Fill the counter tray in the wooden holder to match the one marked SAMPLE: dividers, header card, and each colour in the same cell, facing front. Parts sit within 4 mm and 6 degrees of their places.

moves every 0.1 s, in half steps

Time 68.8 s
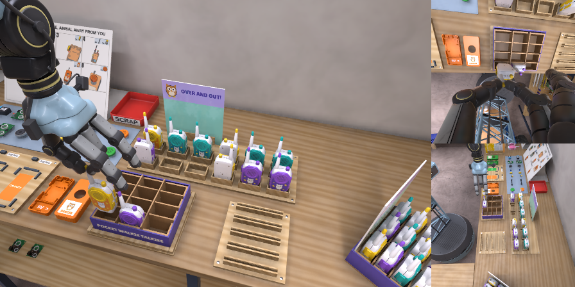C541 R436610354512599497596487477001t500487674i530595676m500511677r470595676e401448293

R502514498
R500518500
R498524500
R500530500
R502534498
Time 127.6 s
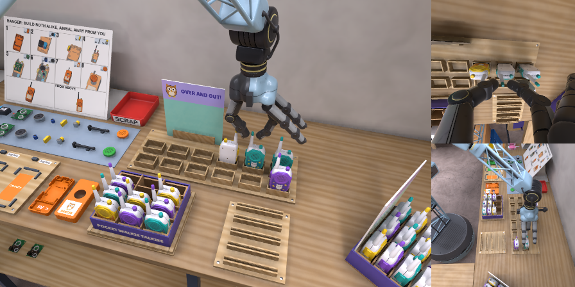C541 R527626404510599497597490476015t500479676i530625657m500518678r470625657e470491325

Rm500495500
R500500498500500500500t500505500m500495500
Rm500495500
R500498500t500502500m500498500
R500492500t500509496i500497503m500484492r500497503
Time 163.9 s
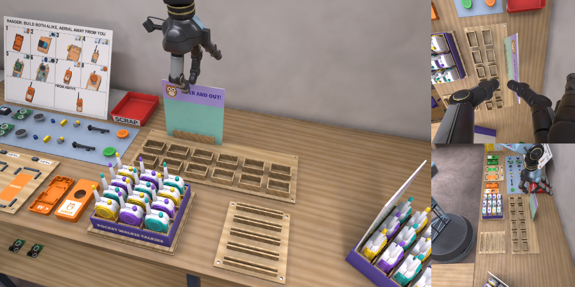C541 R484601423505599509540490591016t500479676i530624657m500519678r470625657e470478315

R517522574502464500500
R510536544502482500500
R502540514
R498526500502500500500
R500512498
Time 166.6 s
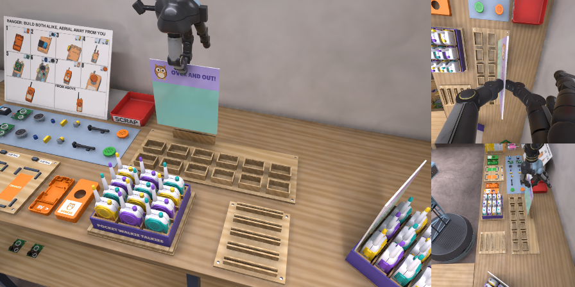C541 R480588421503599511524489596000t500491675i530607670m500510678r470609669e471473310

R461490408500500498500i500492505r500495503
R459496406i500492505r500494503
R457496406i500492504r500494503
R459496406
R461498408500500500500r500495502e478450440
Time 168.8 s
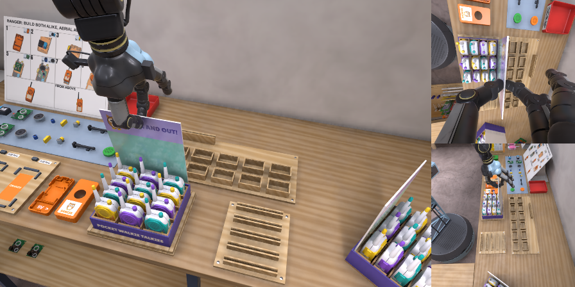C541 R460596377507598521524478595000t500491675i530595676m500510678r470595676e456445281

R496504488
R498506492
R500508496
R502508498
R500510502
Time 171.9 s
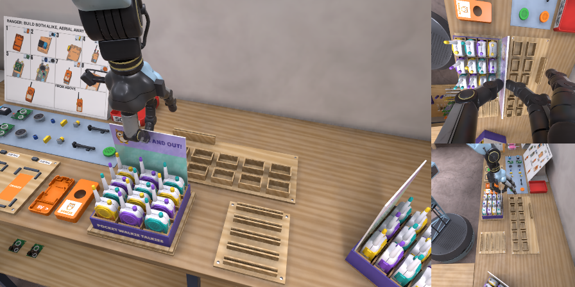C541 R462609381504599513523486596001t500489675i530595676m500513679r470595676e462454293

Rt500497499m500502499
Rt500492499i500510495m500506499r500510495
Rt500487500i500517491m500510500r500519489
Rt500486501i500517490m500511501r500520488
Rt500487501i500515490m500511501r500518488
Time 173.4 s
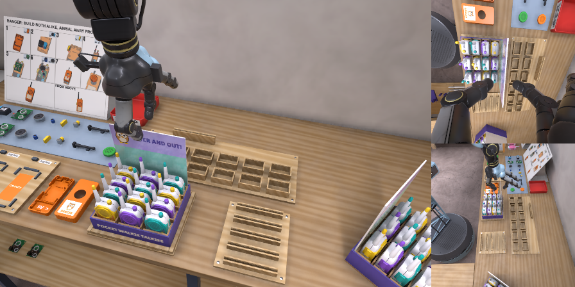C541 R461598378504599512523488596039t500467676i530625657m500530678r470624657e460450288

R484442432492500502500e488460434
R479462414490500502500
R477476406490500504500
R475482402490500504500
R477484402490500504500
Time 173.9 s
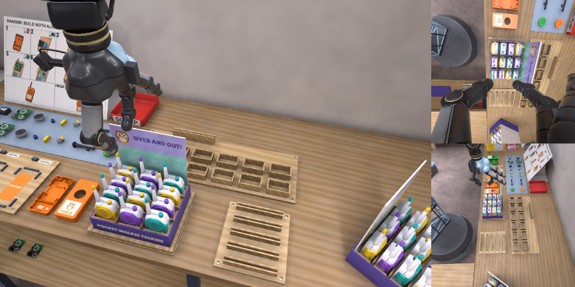C541 R455589354501600505524495597039t500467676i530625657m500530678r470624657e454439270

R479486408490500502500
R481488426490500502500
R488492448
R494498474
R498500492
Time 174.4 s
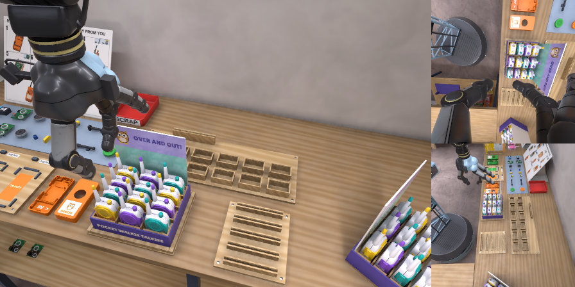C541 R452586339501600501523499597039t500467676i530625657m500530678r470624657e447434259

hold
R500500500
hold
hold
hold
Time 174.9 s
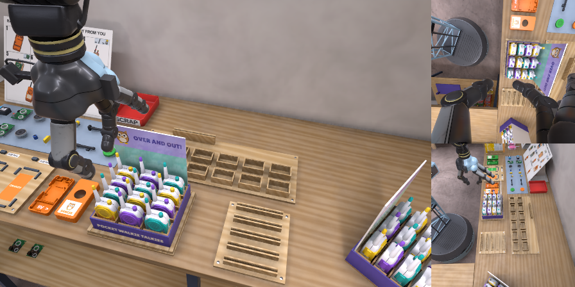C541 R452586339500600500523500597039t500467676i530625657m500530678r470624657e447434259

hold
hold
hold
hold
hold
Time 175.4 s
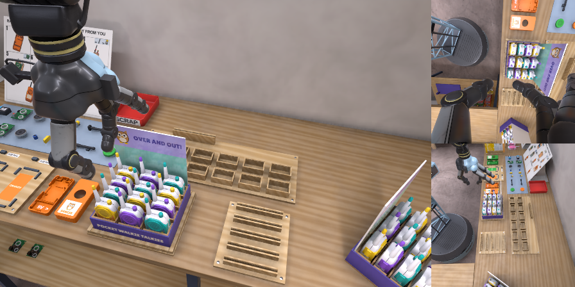C541 R452586339500600500523500597039t500467676i530625657m500530678r470624657e447434259

done
